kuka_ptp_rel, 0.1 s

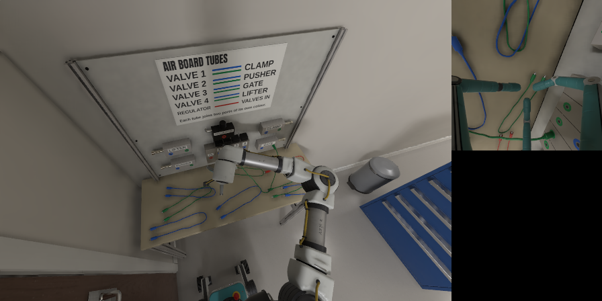R joints 113 42 -86 106 -102 91 -100, 625 -118 67, 41 -5 -91, 87 -27 41, 27, tips 0 -19 167, 17 10 167, -18 11 168. Torso joints 201. Base. Head -16 53. Camera 222 -27 862, 57 -17 -80, -28 -96 0

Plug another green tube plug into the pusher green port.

PTP_REL {A1 -1.08, A2 -0.06, A3 -0.34, A4 -1.42, A5 -1.09, A6 -1.81, A7 -2.11}
GRIP(26.9)
